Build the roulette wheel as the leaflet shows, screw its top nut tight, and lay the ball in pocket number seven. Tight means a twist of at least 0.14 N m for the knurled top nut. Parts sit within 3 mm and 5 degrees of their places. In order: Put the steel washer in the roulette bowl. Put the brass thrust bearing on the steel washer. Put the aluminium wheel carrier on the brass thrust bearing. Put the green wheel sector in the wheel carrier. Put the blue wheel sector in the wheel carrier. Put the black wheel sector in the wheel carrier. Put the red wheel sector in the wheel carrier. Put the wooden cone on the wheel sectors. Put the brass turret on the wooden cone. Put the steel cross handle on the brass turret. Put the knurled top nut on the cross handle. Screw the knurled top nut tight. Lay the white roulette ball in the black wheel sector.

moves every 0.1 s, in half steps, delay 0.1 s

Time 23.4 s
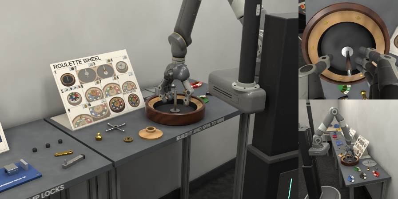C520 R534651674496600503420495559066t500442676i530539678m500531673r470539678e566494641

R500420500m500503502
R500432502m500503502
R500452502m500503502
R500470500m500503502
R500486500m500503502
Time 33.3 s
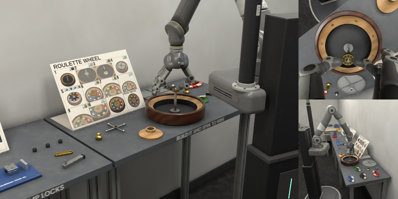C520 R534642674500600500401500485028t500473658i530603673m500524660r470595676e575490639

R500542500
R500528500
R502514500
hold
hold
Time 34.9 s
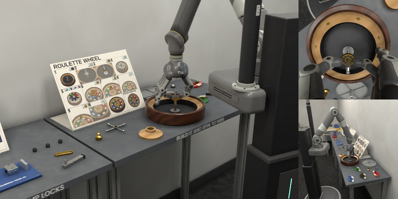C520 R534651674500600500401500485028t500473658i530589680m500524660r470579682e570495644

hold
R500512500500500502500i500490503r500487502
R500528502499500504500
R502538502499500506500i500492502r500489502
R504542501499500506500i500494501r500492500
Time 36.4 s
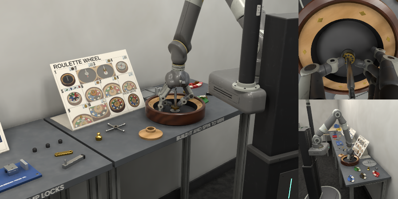C520 R534662674495600500401495485024t500479660i530575682m500527657r470547684e567501652

R498506498t500488507i500501498m500510503r500486499
Rt500482507i500498499m500503503r500486498
Rt500478507i500497500m500501503r500486498
Rt500477505i500495500m500500503r500487497
Rt500488505i500495500m500495503r500487497
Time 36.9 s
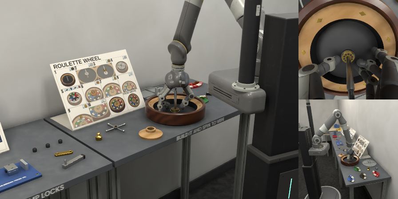C520 R534662674495600499401495485048t500462669i530574680m500533660r470527682e568502653

Rt500495505i500496500m500495503r500487496
Rt500498504i500496500m500495502r500487496
R500498500t500497504i500496499m500495503r500487495
R500486500t500498502i500496499m500496502r500488495
R500470502i500496499m500497502r500488494
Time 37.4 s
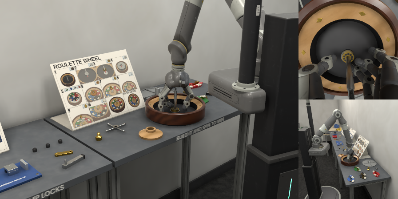C520 R534662674495600499401495485053t500452675i530567679m500527664r470507676e568501653

R499454508500504502500i500495499m500500503r500488494
R495448521497514507500i500495499r500489493
R488456552491532518500m500502503r500489493e557486517
R483468584486550528500m500503503r500489493e563504543
R480478604479560534500m500503503r500490492e564520559
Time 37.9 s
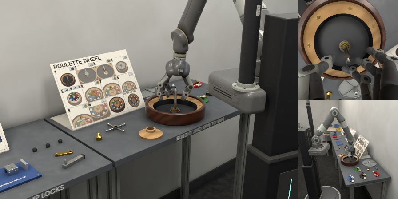C520 R532650682485599497401485503053t500451675i530561678m500528668r470489666e577496651

R479484611473562537500m500503503r500492493e568534571
R477484613469564537500m500503503r500495494
R477486611465562536500m500504502r500496495
R477492613461560536500m500504502r500497495
R475498613457558535500m500504502r500498496
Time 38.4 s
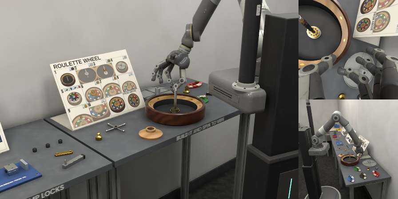C520 R525645711452587489428468562059t500451675i530560678m500533673r470479656e594505669

R477508613453554534500m500503502r500498496
R476520607451550534500m500503502r500498496
R481534588456540527500m500503502r500498496
R486544567465530522500m500503502r500499496
R492540538480518513500m500504502r500499496
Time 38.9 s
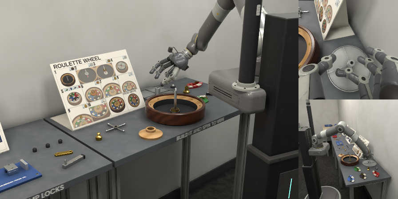C520 R518649738426565483470490595064t500451675i530560678m500539676r470476649e602531688

R496532515r500499496
R499518504500504502500m500502501r500499496
Rr500499496
Rr500499496
Rr500499496
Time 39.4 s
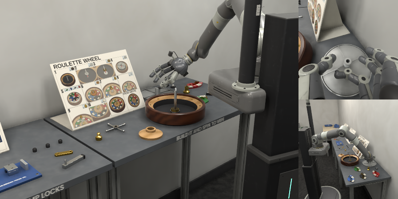C520 R517655742422560484476495597068t500451675i530560678m500542678r470475643e603541692

Rr500499496
Rr500500496
Rm500504500r500502498
Rr500500496
Rr500499495
Rr500499495
Rr500499495
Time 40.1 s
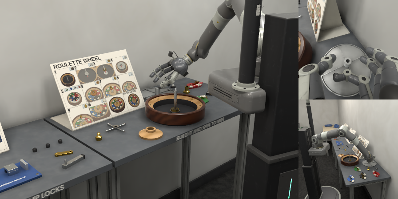C520 R517655742422560484476495597071t500451675i530560678m500546678r470474634e603541692

Rr500500496
Rr500500496
Rr500500496
Rr500500496
Rr500500496
Rr500500496
Rr500501496
Rr500501496
R500502500r500501496
R500512500
R500524498
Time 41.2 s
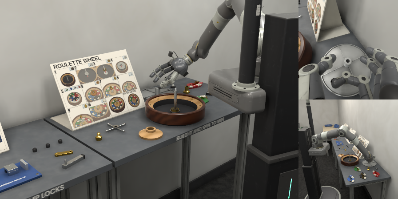C520 R517655742422560484476495597072t500451675i530560678m500546678r470475620e603542692

R500534498
R500536500
R500532500
R500522500
R500512500
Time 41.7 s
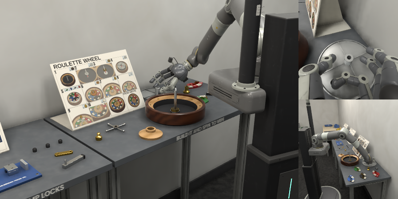C520 R517663741422560484476495597072t500451675i530560678m500546678r470475619e603548694

hold
hold
Rt500508500m500490500
Rt500512502m500495502
Rm500488499
Rt500511502m500487498
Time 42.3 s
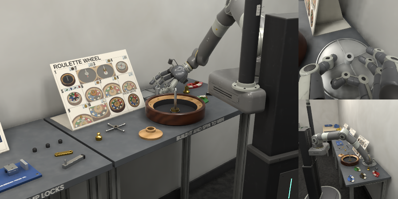C520 R517665741422560484476495597061t500457676i530560678m500541678r470475619e603549695

Rt500513501m500487498
Rt500514500m500489498
Rt500514499m500490498
Rt500515498m500490498
Rm500491499
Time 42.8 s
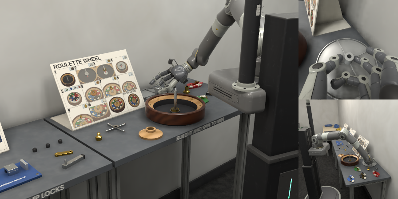C520 R517665741422560484476495597026t500475677i530560678m500524676r470475619e603549695

Rt500513497m500491498
Rt500516496
Rt500518495
Rt500519493
Rt500521490
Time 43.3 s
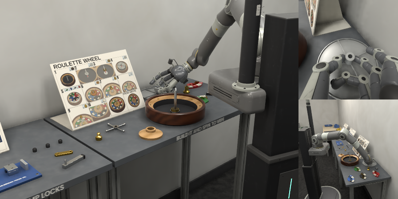C520 R517665741422560484476495597020t500482678i530560678m500525677r470475619e603549695

R500498500t500521490
R500492500
R500482500
R498470500
R500464500
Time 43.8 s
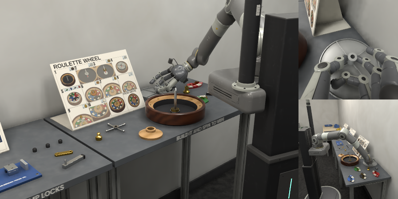C520 R517663742422560485477495597020t500489675i530560678m500532679r470475619e603548694

R502468500
R502476500
R500486500
R500492500
hold
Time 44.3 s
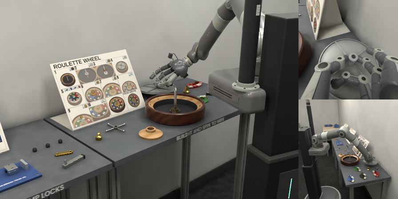C520 R517657742422561484477495597020t500490674i530560678m500533679r470475619e604543693

hold
R502480500
R500460500
R500432500
R501412496
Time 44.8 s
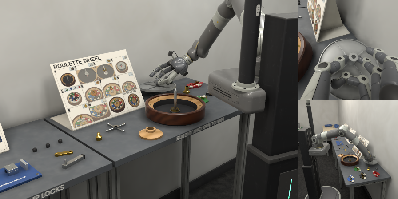C520 R517653742422560484477495597020t500490674i530560678m500533679r470475619e604540692

R505394491e498422464
R505384481
R508380470500502502500
R510382462500502502500
R515386453502502502500
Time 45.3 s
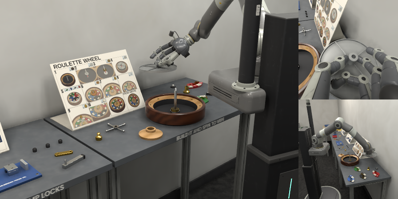C520 R518625738422560486478494597020t500491674i530560678m500533679r470475619e605518681

R514390445502502502500
R518398434502502502500
R521412426502502502500
R526452409502502502500
R528496394500502502500
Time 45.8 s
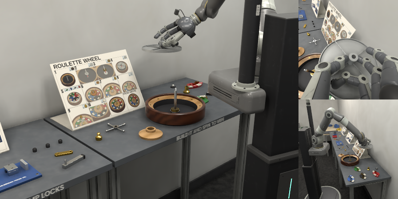C520 R523597722421560490481491598020t500491674i530560678m500533679r470475619e609494657

R528536394500502502500
R527556401502502502500
R528566405502502502500
R527566403502502500500
R528566405500504500500
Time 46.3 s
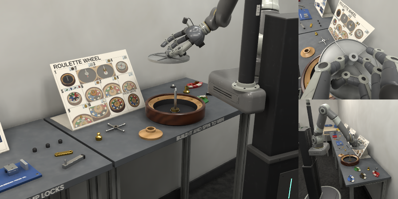C520 R530606694419559495485488598020t500491674i530560678m500533679r470475619e612486644

R527566411500504500500
R523564426502502500500
R518560445
R509546468
R504532487
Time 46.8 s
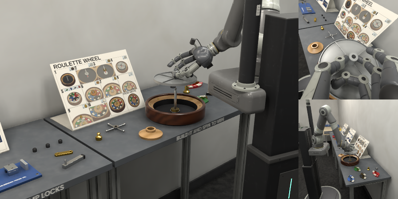C520 R536624673419559498488487598020t500491674i530560678m500533679r470475619e616490651

R501514496
R502502498
hold
hold
hold
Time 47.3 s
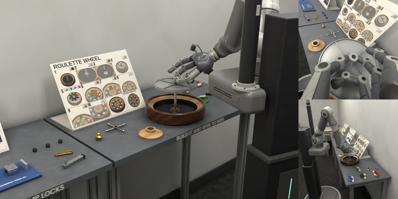C520 R537629671419559498488487598020t500491674i530560678m500533679r470475619e617494656

R502506500502498502500
R502516498503496504500
R502518498
R502518500
R500518498
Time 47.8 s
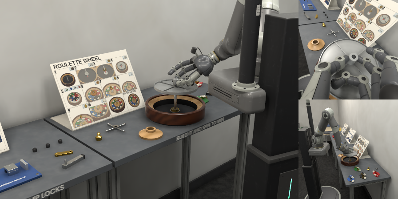C520 R537632671419558497486486598020t500491674i530560678m500533679r470475619e619497660

R500520498500502500500
R502528500500506500500
R502536498502508500500
R500540498500508500500
R500542498500508500500
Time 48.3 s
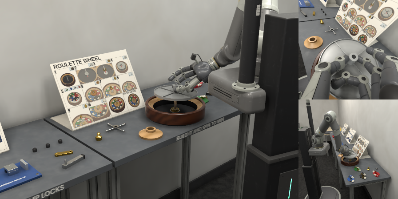C520 R537640670418558500490486598020t500491674i530560678m500534679r470475619e620505668

R500544498502510500500
R500542498502510500500
R502542498500508500500
R502540498500508500500
R502530498
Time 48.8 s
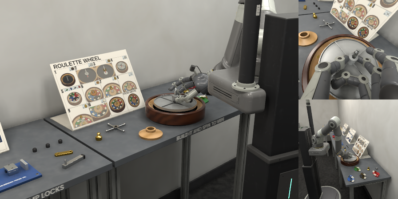C520 R536652670418558506498486599020t500491674i530560678m500534679r470475619e620518680

R502516498
R502506498
hold
hold
Rt500488501m500510500
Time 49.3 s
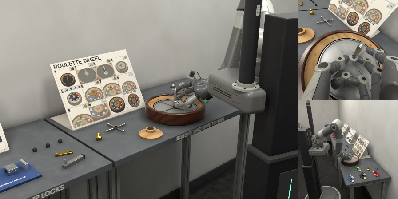C520 R536657670419558508500486599020t500491674i530560678m500534679r470475619e619524684

Rt500489500
Rm500511500
R500502500t500488501m500509499
Rt500494501m500503499
Rt500497501m500500499
